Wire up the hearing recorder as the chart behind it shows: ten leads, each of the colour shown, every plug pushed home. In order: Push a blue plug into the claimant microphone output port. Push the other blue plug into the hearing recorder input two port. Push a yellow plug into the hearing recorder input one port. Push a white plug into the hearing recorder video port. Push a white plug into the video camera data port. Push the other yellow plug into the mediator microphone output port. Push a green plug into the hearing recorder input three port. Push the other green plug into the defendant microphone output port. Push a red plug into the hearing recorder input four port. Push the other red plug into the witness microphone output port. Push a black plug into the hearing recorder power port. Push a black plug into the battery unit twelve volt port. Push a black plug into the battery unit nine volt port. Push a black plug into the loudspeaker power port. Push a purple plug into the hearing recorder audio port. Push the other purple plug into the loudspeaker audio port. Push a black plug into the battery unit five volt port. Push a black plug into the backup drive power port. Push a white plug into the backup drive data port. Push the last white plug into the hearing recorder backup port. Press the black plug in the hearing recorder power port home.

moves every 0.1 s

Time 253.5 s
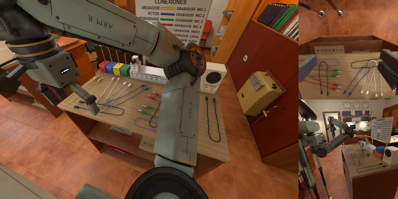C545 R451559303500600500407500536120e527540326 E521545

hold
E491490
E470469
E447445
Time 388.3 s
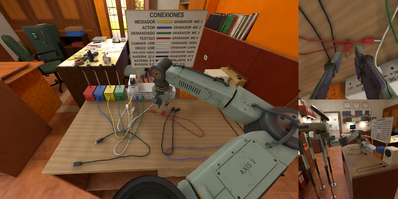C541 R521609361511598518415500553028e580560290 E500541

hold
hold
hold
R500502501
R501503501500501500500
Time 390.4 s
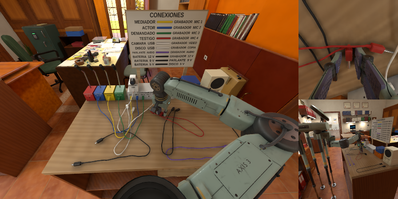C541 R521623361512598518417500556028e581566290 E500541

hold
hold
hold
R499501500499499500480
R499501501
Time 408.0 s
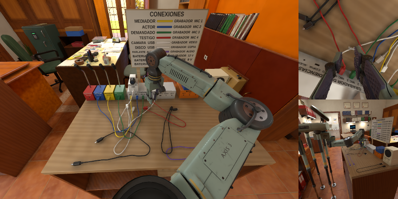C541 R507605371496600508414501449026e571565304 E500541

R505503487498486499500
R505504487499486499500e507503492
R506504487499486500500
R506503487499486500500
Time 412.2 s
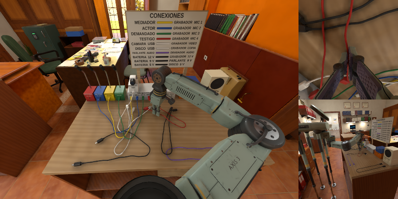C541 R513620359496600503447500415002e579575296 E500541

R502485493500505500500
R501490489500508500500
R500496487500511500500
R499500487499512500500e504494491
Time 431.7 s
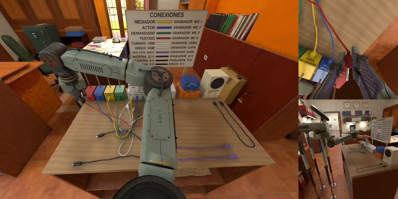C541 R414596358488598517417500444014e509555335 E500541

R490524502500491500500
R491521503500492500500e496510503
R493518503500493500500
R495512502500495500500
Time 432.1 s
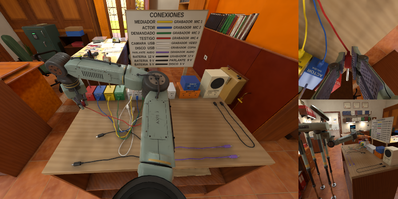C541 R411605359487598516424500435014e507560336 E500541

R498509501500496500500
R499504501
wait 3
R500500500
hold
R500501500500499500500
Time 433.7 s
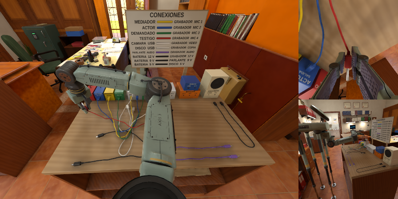C541 R412613359483598513440500420014e510568338 E500541

R502515499500490500500
R502515499500493500500
R502515499500496500500
R501512500
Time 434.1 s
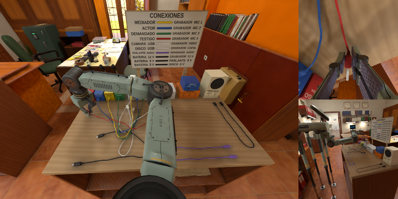C541 R412620359482598511449500414014e512572338 E500541

R500508501
R500505501
R500503500
hold
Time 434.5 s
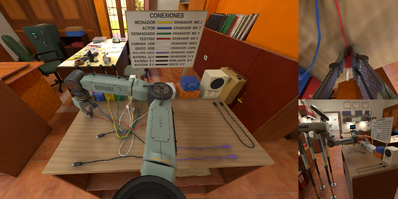C541 R412623359482598511450500414014e512574338 E500541

hold
hold
R500500500500500500514
R500500500500500500506
hold
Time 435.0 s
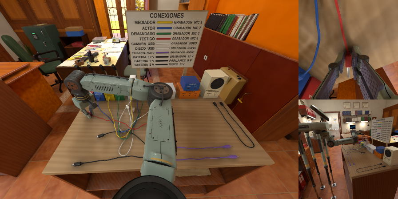C541 R412623359482598511450500414020e512574338 E500541

hold
hold
hold
hold
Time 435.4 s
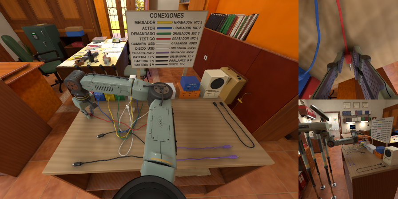C541 R412623359482598511450500414020e512574338 E500541

hold
R500500500500498500500
R501501500500497500500
R502501500499495500500
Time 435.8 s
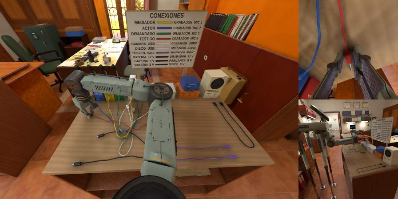C541 R413623359482598510452500412020e512574338 E500541

R503501500499492500500
R503501500500491500500
R502501499500492500500e504499499
R501500499500494500500
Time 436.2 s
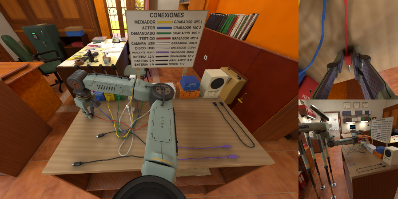C541 R414623359480598507463499407020e514574338 E500541

R501500500500496500500
R501500500500498500500
hold
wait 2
R500500500500500500488
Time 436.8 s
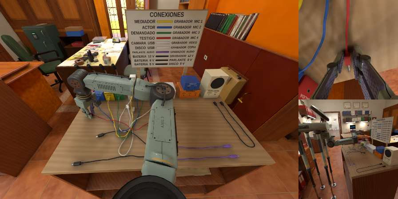C541 R414623359480598507465499406020e514574338 E500541

hold
hold
hold
hold
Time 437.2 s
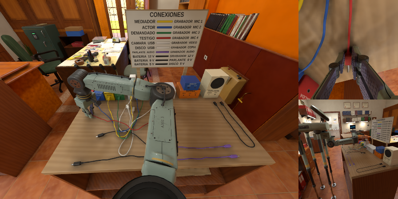C541 R414623359480598507465499406015e514574338 E500541

hold
hold
hold
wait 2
R500497501
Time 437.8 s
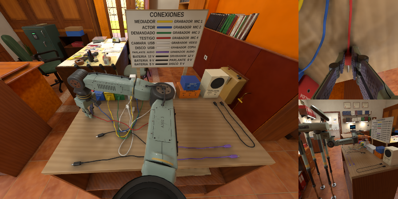C541 R414623359480598507465499406014e514574338 E500541

R500492501
R499486500500501500500
R498483500500502500500
R496484501500506500500
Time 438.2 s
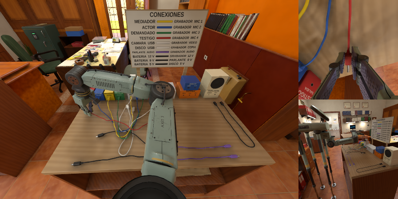C541 R414618359480598507464500407014e514572338 E500541

R494488503500511500500
R492492504500514500500
R492496504500515500500e490491500
R493498504500515500500
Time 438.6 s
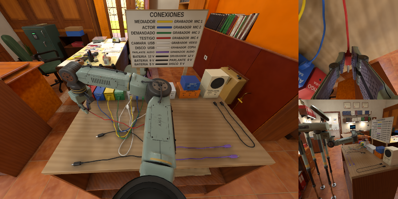C541 R411614360482598510448499415014e510569338 E500541

R493498504501516500500
R493498504501516500500
R493498504500515500500
R492498504500515500500
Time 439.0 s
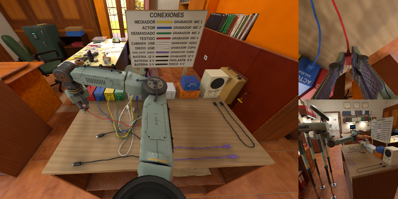C541 R408614362485598514430500429014e505567338 E500541

R492499504500516500500e487493499
R491498503500516500500
R492498504501515500500
R492499504501515500500
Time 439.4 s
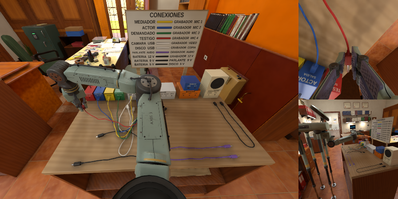C541 R404613364489598518416500446014e500564337 E500541

R493500505500515500500
R494501506500516500500
R496502508500516500500e488496498
R496503508500515500500
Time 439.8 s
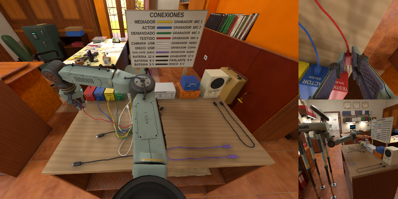C541 R402613366493598519406500467014e494563337 E500541

R496502508500514500500
R497502507500512500500
R498503507500512500500
R497503508500510500500
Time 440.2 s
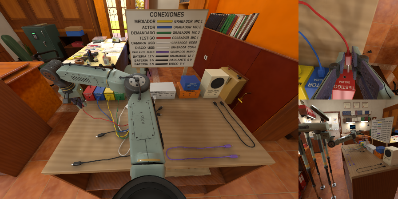C541 R401614369497598520401500485014e490563336 E500541

R497503508500508500500
R498503511500506500500
R499504513501504500500
R499504512501502500500
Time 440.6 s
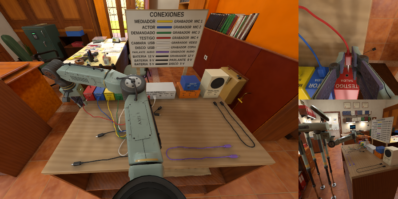C541 R400615374499598520400500495014e487564336 E500541

R499504510
R500503507
R500502505
Re499497500
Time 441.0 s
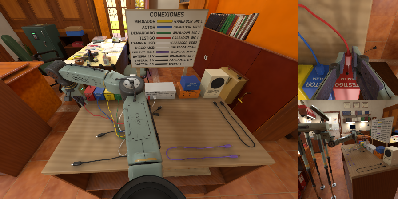C541 R400617377499598521400500495014e486565336 E500541

hold
hold
hold
R501500501499501500500
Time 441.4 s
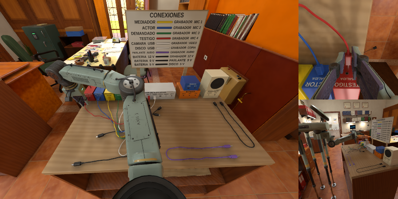C541 R400617377499598521400500495014e485565336 E500541

hold
R501499502
R502499503500500501500
R502499503
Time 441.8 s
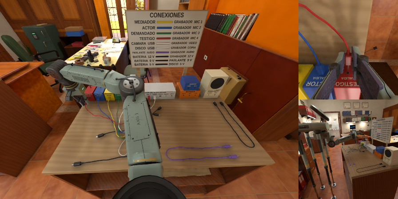C541 R400617378499598520400500496014e486565336 E500541

R501500503
R500500504
R500500504
hold
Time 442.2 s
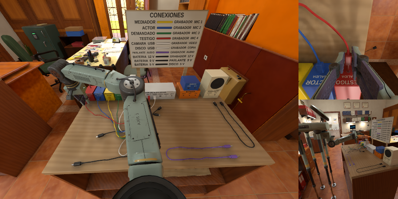C541 R400617379499598520400499496014e486565336 E500541

R500500502
hold
hold
hold
R501500500
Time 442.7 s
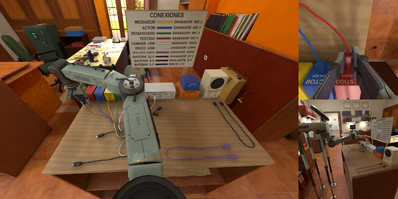C541 R400617380499598520400499496014e485566336 E500541

R501500501
R501500503
R500500505
R500500507
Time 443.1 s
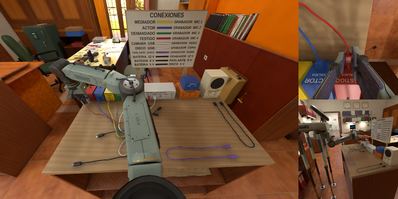C541 R400617381499598520400499496014e485566336 E500541

R500500508
R499500510
R499500510
R500500509
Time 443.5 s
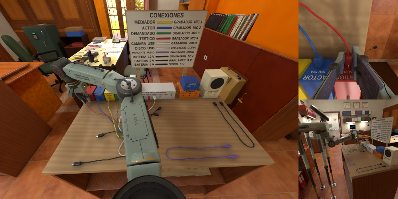C541 R400617384499598519400500496014e483566336 E500541

R500500510
R500500511
R499500509
R499500508
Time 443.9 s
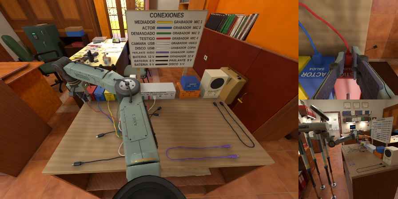C541 R400617386499598519400500496014e481567336 E500541

hold
R500500506
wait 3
R500500504
R500500503
R500500501
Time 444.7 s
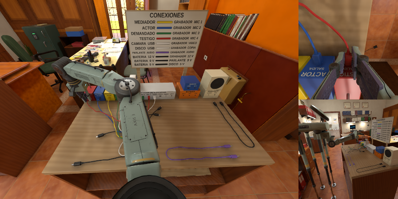C541 R400617386499598519400500496014e481567336 E500541

R500500500
R500499499
hold
hold
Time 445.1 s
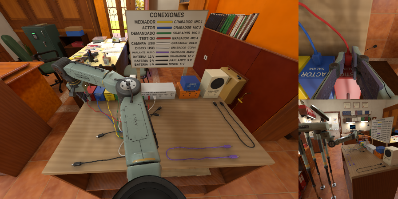C541 R400617385499598520400499496014e482567336 E500541

R500499499500500500514
R500499499500500500512
hold
hold
hold
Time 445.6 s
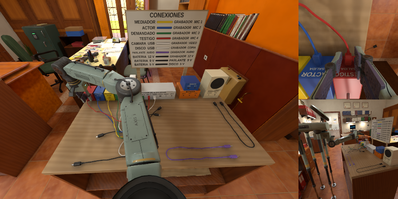C541 R400617385499598520400499496026e482567336 E500541

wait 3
R500499499
R501496498
R501490495e501491498
R500485493
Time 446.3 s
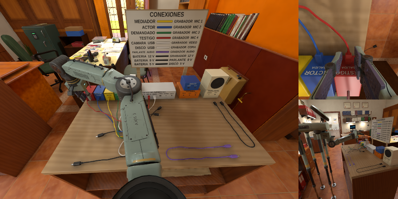C541 R400613384499598520400500496026e483564335 E500541

R502479489
R504474486
R512475482500501500500
R522482481
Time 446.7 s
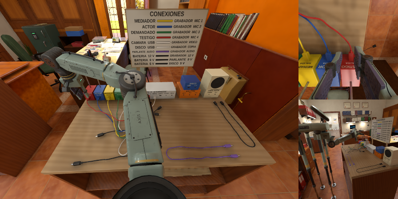C541 R403603378499598520400499497026e487559335 E500541

R530488480e536488502
R534490480500501499500
R535491480
R535491479499501499500
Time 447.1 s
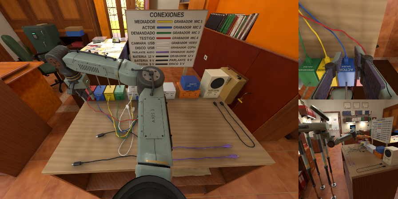C541 R417600369499598521400500497026e502555335 E500541

R535491480499501500500
R534491481499502500500e535492494
R536492482
R537493483499502499500
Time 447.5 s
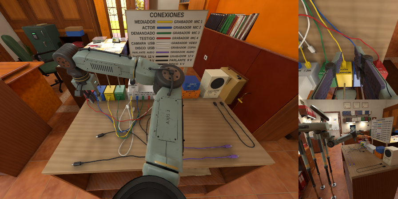C541 R432596361499598521400500500026e518553333 E500541

R538495484499502499500
R538496486499502500500e536497488
R539496488499503500500
R539497490499503499500
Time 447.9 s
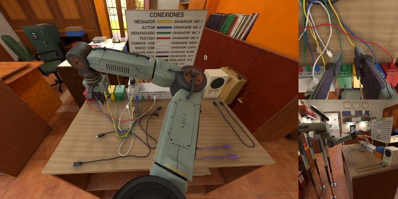C541 R448594356500598521400500503026e533552328 E500541

R541499491500504499500
R542500493500504500500e536503482
R543500495499504500500
R542502497499504500500
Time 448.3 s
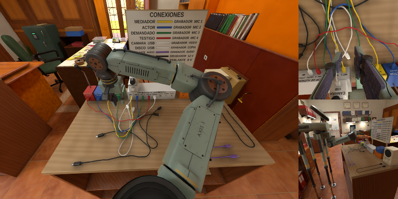C541 R465594353501598521400500508026e548553321 E500541

R540502497499504499500
R540502496499504499500e530505478
R540500496500504499500
R538501496500504500500e528502474
